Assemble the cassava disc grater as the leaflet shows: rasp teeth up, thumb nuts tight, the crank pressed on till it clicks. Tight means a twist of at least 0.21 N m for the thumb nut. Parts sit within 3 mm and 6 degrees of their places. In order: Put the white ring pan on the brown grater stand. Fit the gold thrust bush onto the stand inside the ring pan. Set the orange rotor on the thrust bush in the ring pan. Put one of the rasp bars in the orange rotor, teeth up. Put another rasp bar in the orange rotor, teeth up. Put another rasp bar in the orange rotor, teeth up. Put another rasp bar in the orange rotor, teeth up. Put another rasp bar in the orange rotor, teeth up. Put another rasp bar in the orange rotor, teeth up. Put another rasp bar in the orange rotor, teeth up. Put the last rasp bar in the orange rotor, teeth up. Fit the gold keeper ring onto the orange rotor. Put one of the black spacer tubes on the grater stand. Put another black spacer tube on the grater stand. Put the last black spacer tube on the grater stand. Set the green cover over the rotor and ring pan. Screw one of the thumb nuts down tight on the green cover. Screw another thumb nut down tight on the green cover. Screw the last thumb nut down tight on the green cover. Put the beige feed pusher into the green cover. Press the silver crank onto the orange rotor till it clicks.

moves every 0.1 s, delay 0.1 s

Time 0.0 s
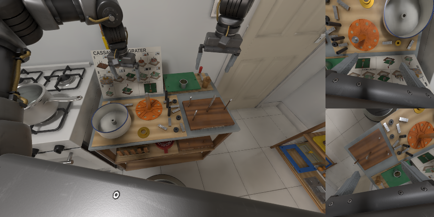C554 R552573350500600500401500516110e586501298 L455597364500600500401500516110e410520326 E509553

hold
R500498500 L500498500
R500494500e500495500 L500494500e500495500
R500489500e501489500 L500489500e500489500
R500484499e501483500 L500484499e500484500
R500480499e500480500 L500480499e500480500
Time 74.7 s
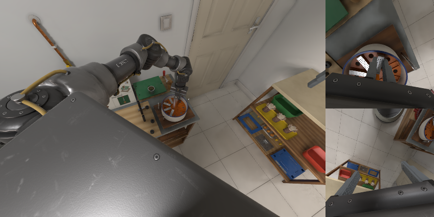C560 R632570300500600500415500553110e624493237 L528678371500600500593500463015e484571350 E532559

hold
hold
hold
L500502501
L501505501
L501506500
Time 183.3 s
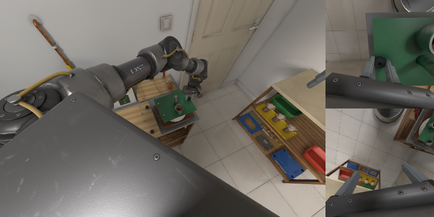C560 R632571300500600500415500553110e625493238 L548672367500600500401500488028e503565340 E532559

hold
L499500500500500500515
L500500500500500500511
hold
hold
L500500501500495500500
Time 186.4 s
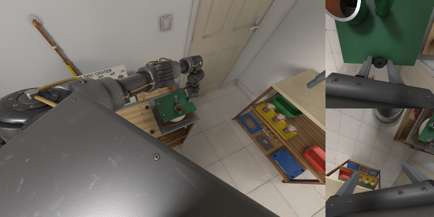C560 R632571300500600500415500553110e625493238 L548672367500600500457500590039e499585336 E532559

L500500500500447500479
L500500499500467500500
L500500499500489500500
L499500500500498500500
L500500500500504500500
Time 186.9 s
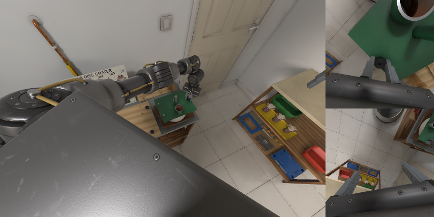C560 R632571300500600500415500553110e625493238 L548672367500600500413500549027e498587336 E532559

L499500500500524500500
L499500500500545500500
L499500500500554500500
L500500500500556500500
L500500500500556500500
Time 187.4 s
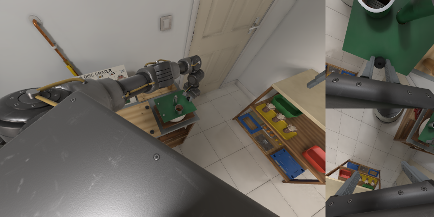C560 R632571300500600500415500553110e625493238 L548672367500600500461500592027e499585336 E532559

L500500500500556500500
L500500500500556500500
L500500500500555500500
L500500500500555500500
L500500500500555500500
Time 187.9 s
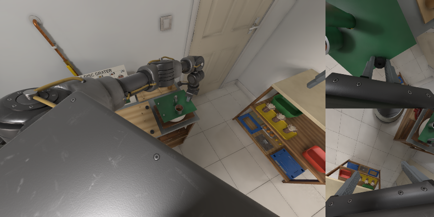C560 R632571300500600500415500553110e625493238 L548673367500600500560500580027e501582336 E532559

L500500500500556500500
L500500500501556500500
L500500500501555500500
L500500500500556500500
L500500500500557500500
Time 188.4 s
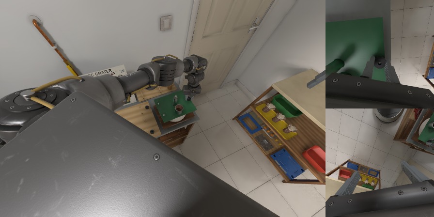C560 R632571300500600500415500553110e625493238 L548673367500600500599500488027e502580336 E532559

L500500500501555500500
L500500500501556500500
L500500500500555500500
L499500500500556500500
L499500500500555500500
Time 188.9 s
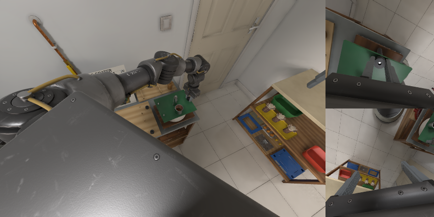C560 R632570300500600500415500553110e625493238 L548673367500600500538500407027e502576338 E532559

L499500500500555500500
L499500500500556500500
L499500500500556500500
L499500500500554500500
L499500500500548500500
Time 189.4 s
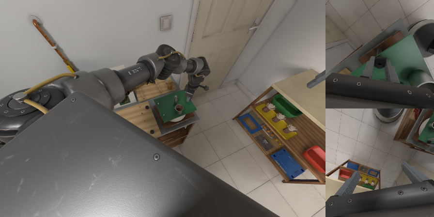C560 R632571300500600500415500553110e625493238 L548673367500600500439500421027e502571339 E532559

L500500500500541500500
L500500500500533500500
L499500500500525500500
L499500500500514500500
L499500500500506500500
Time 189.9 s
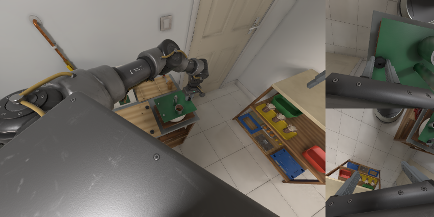C560 R632571300500600500415500553110e625493238 L548673367500600500405500470027e503568340 E532559

hold
hold
L499500500500502500514
L499500500500502500513
hold
hold
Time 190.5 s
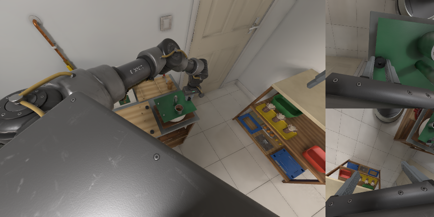C560 R632571300500600500415500553110e625493238 L547673367500600500404500472036e503568340 E532559

hold
L501499500
L501492500
L500480500
L498473496500497500500
